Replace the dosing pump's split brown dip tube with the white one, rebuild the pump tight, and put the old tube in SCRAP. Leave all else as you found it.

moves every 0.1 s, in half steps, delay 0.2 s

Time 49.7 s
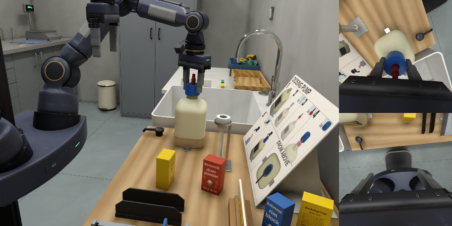C520 R455531446500600500483500402110e397473393 L521567488499600500426499568050e452492520

L498494501499458498500
L498494501500460500500
L498494501502460499500
L496494501501460497500
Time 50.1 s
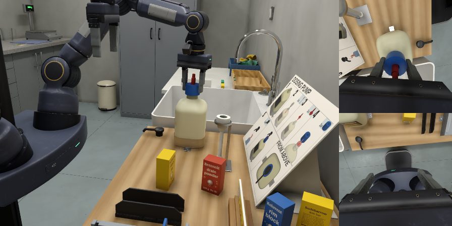C520 R455531446500600500483500402110e397473393 L521567488499600500410500543050e451491519

L496494501500458500500
L496494501500458500500
L496494501501458497500
L496494501502460499500
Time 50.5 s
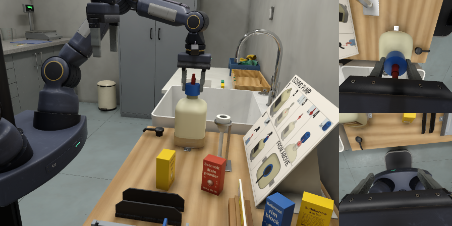C520 R455531446500600500483500402110e397473393 L521567488499600500401499516050e451490517

L496494501500460500500
L496494501500460500500
L496494501502458499500
L496494501502458499500
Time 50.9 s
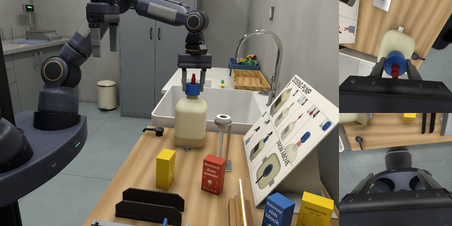C520 R455530446500600500483500402110e397473393 L521567488500600500401500487050e450490516

L496494501502460499500
L496494501502460499500
L496494501502458499500
L496494501502458499500
